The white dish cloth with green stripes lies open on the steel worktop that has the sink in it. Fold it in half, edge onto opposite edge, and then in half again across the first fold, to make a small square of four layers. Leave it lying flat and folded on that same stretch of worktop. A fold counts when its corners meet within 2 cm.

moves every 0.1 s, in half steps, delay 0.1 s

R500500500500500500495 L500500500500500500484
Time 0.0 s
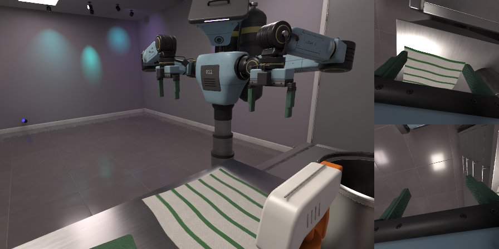C515 R480530479501600500561499421110e451490547 L560535408500600499561499421110e626495439

R509496487495508497500
R524490468490518493491 L500500500500500500473
R542482446482532489500
R556476427474544483490 L500500500500500500482
R563474417470554476500 L500500500
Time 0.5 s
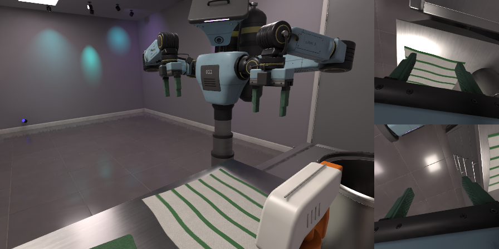C515 R486527471506599489546488412089e453490544 L560535408500600499561499421071e626495439

R566476412468560470488 L500500500500500500483
R566480412468562463500
R565484416469562457487 L500500500500500500482
R560490422470562448500 L500500500
R554496428470562440488
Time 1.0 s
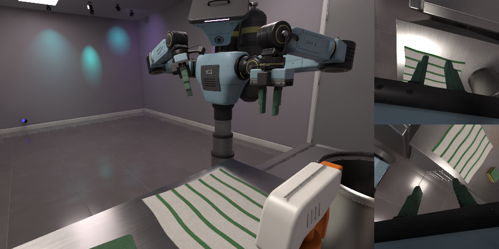C515 R503521448522587456485458410061e460493538 L560535408500600499561499421030e626495439

R548504438472560433500
R541510448475554430488
R532518459479546429500e499594511
R526526467480542427493e505610517
R519532478482534432500e511610522
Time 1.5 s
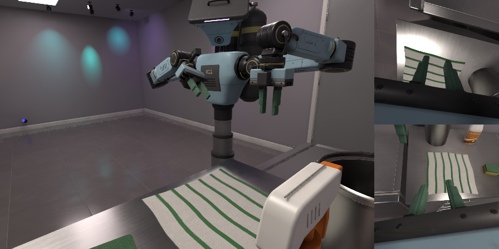C515 R514524434537555425422474443030e460511538 L560535408500600499561499421030e626495439

R513532488486524444500e517600524
R507522494491514463500
R501512498
hold
hold
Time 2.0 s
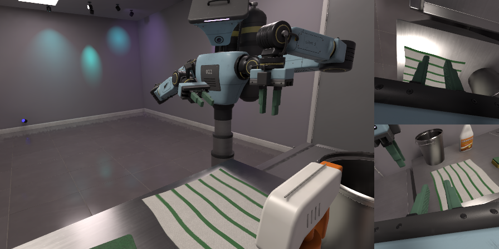C515 R516529431540534415410500457030e463532543 L560535408500600499561499421030e626495439

R500502500500500500500
hold
L496502495499500502500
L490504488496502507500
L484506482493502512500
L476506476492504515500
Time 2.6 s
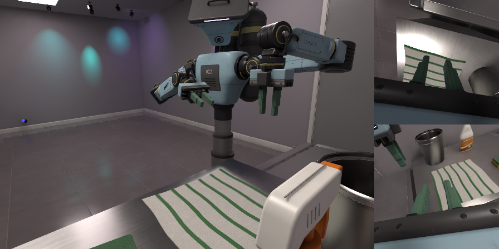C515 R516530431540534415410500457030e463532543 L559535407498600498561500421030e626496439

L470506467489506518500
L462506461484506523500
L455504455481508527500
L449500448477510530500e494534495
L443494442472510531500e493546496
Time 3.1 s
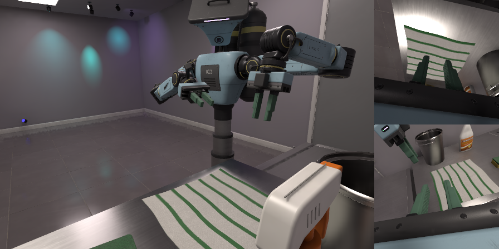C515 R516530431540534415410500457030e463532543 L550537397479597487556501417030e626500439

L434488438466512535500e488548495
L431482435463514536500e486542496
L426472432458514535500e482544495
L421462431452514535500e475546493
L420450434448516534500e473542493
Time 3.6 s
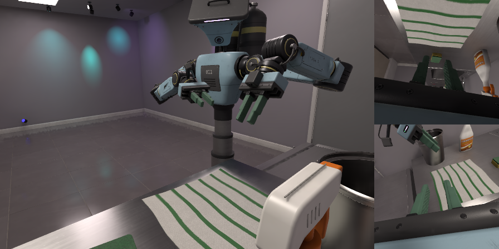C515 R516529431540534415410500457030e463532543 L533533381448578464547490412030e623512437

L418440441441516534500e466538491
L416426448434514532500e462536490
R500500500 L413416461429514529500e455530488
L412404476424514524500e450522486
L413400496420514519500e450512486
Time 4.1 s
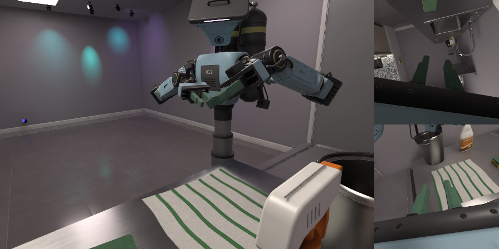C515 R516530431540534415410500457030e463532543 L511515366425532442542456421030e613522435

L415402517421516515500e452502485
L421414536426518509500e456492486
L422428554428522502500e458486485
L425440570430524498500e463480486
L424456583431528491500
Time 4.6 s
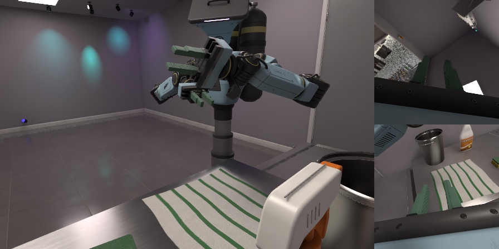C515 R516529431540534415410500457030e463532543 L489491371414483451539417461030e600521430

L428476590431530487500
L434496594434532482500e470470490
L439516597434534474500e470466490
L447534591437534469500e472464491
L458556577439530464500e475462493
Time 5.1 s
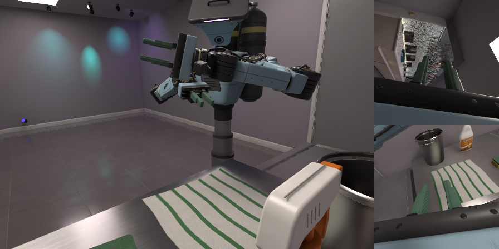C515 R516529431540534415410500457030e463532543 L470486396403478492521403511030e591514427

L469568565440528459500e477460494
L484578544445526456500e478464496
L497582526449522453500
L510582505450516452500
L520582490450512452500
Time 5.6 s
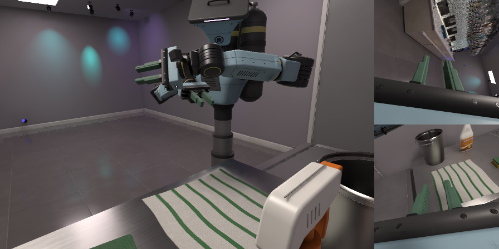C515 R516529431540534415410500457030e463532543 L463505411404519518494419558030e585504426

L529574473455508453500
L538564460459504452500
L544552452462500455500
L547540449465496458500e495462504
L549532446468494462500
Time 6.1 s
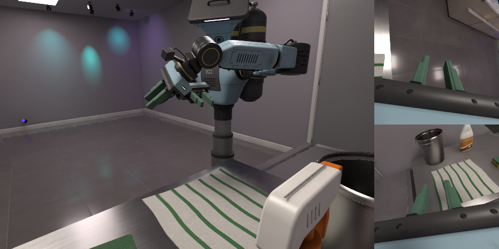C515 R516530431540534415410500457030e463532543 L471524403423564506471456585030e583495426

L548520444471494467500
L544514450475494472500
L541508455478494475500
L533504463482494480500
L527500471487494485500e499482502
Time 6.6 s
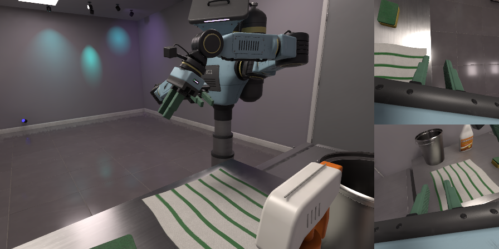C515 R516529431540534415410500457030e463532543 L483529389445582484458490590030e582489427

L520500482491496490500
L510500491494498495500
L503502497
hold
hold
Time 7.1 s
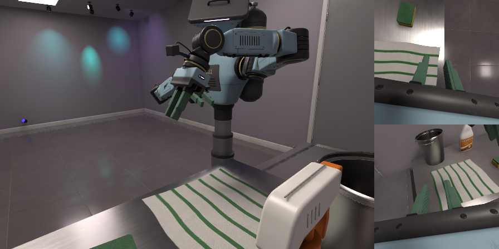C515 R516530431540534415410500457030e463532543 L487530385452585476455500589030e582487427

hold
R500504500 L500502500
R500512500e498512501 L500512500e498510501
R500524500e498524501 L500524500e498524501
R500534500e500536500 L500536500e498536501
R500544500e500542500 L499544498e498542501
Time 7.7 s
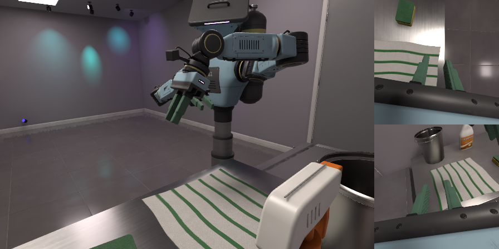C515 R516533431540534415410500457030e463535543 L487533385452585476455500589030e582489427

R500554500e501550502 L500554500e498548499
R500554500e501550502 L500554500e499550498
R500548500e501548502 L502548499e500548500
R500544500e500544500 L500544500e500544500
R500544500e500544500 L500544500e498544501
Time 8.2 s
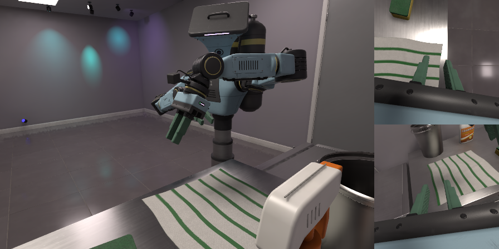C515 R516547431540534415410500457030e463547543 L487547385452585476455500589030e582501427

R500544500e500544500 L500544500e498544501
R500546500e500544500 L500546500e498546501
R500544500e500544500 L500544500e498546501
R500544500e500546500 L500544500e500546500
R500544500e500546500 L500544500e500544500
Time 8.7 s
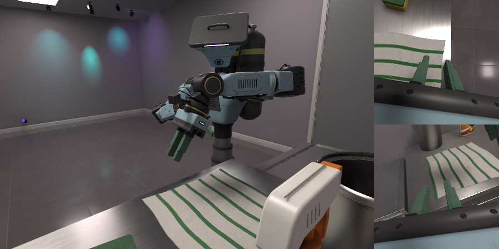C515 R516559431540534415410500457030e463560543 L487559385452585476455500589030e582514427

R500546500e500546500 L500546500e500546500
R500544500e500544500 L500544500e498546501
R500544500e500544500 L500544500e498544501
R500540500e500542500 L500540500e498542501
R500530500e499536498 L500530500e498538501
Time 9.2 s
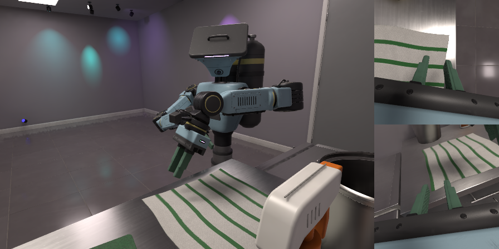C515 R516571431540534415410500457030e463572543 L487571385452585476455500589030e582526427

R500516500e499522498 L500518500e498524501
hold
hold
hold
hold
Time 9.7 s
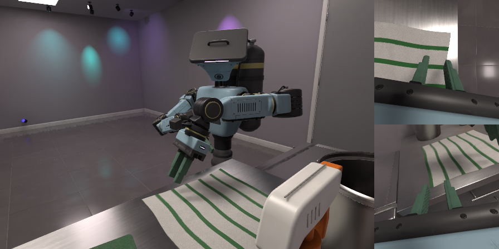C515 R516574431540534415410500457030e463577543 L487574385452585476455500589030e582531427

hold
R503504495 L498504499
R508510483 L485510492
R516516468 L470518484
R521520452 L456528478501498498500
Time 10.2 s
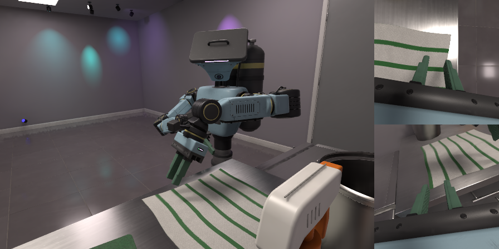C515 R517576429540534415410500457030e465577542 L485576383452584476455500589030e580531427

R525524443 L448530473
R526524440 L444532473
R522524448 L451532475
R512528469 L473532485498500501500
R503530491 L493530496
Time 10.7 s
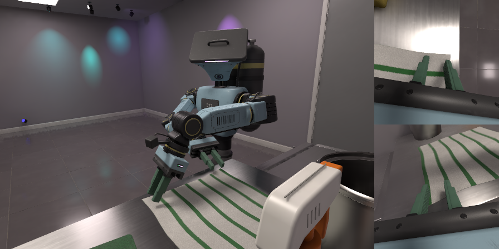C515 R524582415540534415410500457030e477573532 L472584377454585476454500589030e562536429

R500520500 L502520499
R500510500
R499510498
hold
L502512499
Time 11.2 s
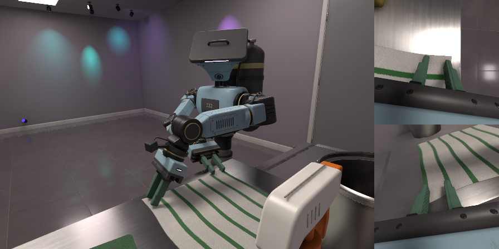C515 R524585414540533415410500457030e479575532 L472586377452584475454500589030e561538429

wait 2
R498508499502500501490 L503512497501500498490
R495508497502500501490 L503512495501500498490
R493508496502500501490 L504512493499500498490
R490508495502500501490 L506512492499500498490
R490508495 L506512492
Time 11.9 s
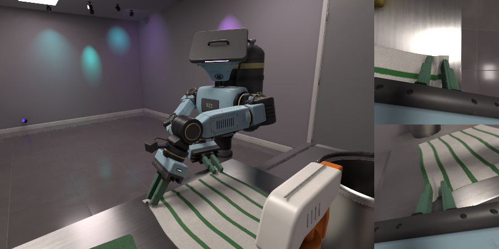C515 R524585414540533415410500457018e479575532 L472586376452584475454500589016e561538429

R492508494502500499495 L506512492501500496495
R490508495502500501495 L505512490501500496495
R493508496502500501500 L505512490
R495506497 L504510493
L503508495
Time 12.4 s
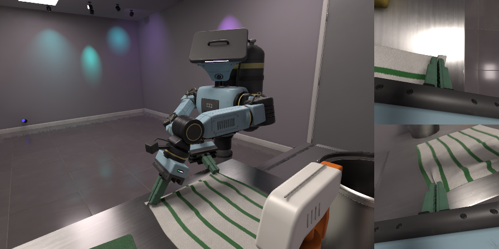C515 R522585413540533415410500457002e479574532 L473586375453585476454500589002e561538429

R497504497
hold
R498504499 L502508499500500500500
hold
hold
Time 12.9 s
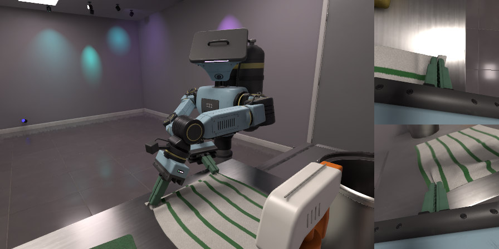C515 R522585413540534415410500457002e479574532 L473586374453585476454500589002e561538429

R500484508 L504488507
R506460519 L508464519
R511430530 L511432530
R513416538500502500500 L514416540
R514410540 L512414540
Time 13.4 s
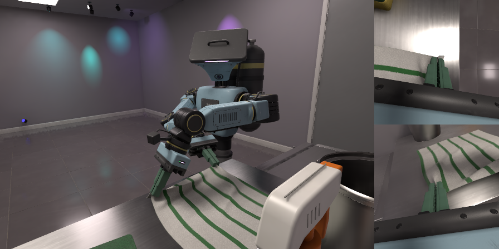C515 R523577417540534415410500457002e475572533 L475578378453585476454500589002e565534429

R514412540 L512416540
R511412545 L509416545
R506416550 L505416551
R503416553 L499418554
R501416552 L497420555499502498500e500454515
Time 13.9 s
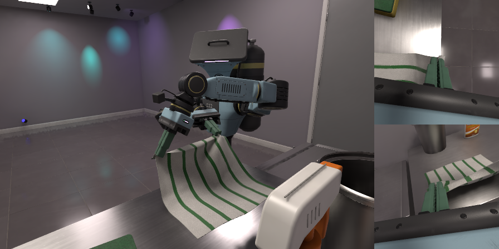C515 R525553429539534415409500458002e468564535 L477555390453585476454500589002e571523430

R501416552 L497420555
R501418554 L498420557
R501420554 L498424557
R501420552 L499424554
R502432543 L499434546
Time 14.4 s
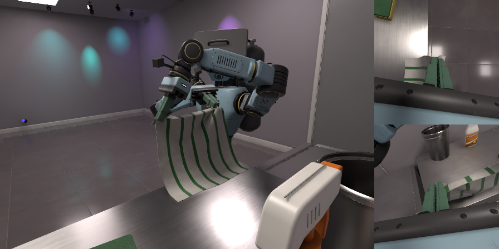C515 R525531443539534415409500458002e462553537 L477534405454585476455501589002e571512434

R503450532 L498450534
R501472516 L499474517
hold
hold
hold
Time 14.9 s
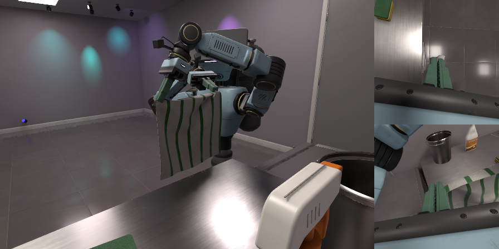C515 R526519451540534415409500458002e460546538 L477523413454585476455501589002e569507437

hold
hold
L500500500
hold
hold
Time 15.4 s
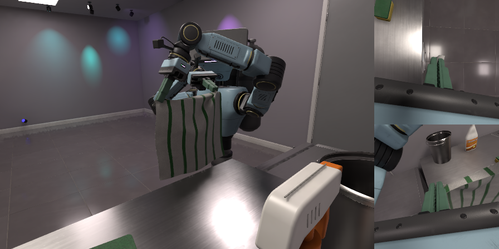C515 R526520451540534415409500458002e460546538 L477523413454585476455501589002e569507437

hold
hold
hold
hold
hold
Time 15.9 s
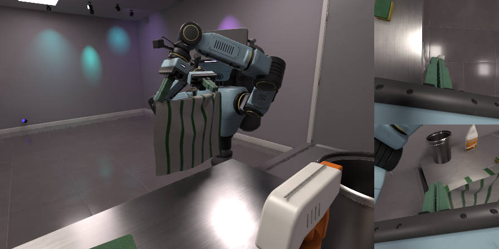C515 R526520451540534415409500458002e460546538 L477523413454585476455501589002e569507437

hold
hold
hold
hold
hold
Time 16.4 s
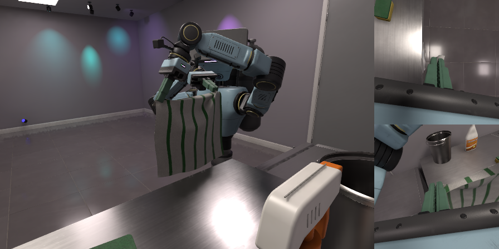C515 R526520451540534415409500458002e460546538 L477523413454585476455501589002e569507437

hold
hold
hold
hold
hold
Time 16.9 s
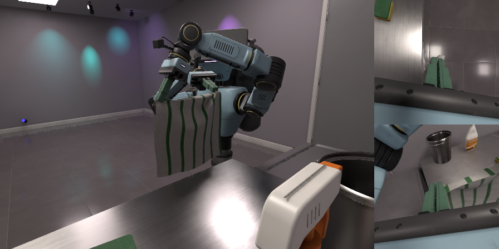C515 R526520451540534415409500458002e460546538 L477523413454585476455501589002e569507437

hold
hold
hold
hold
hold
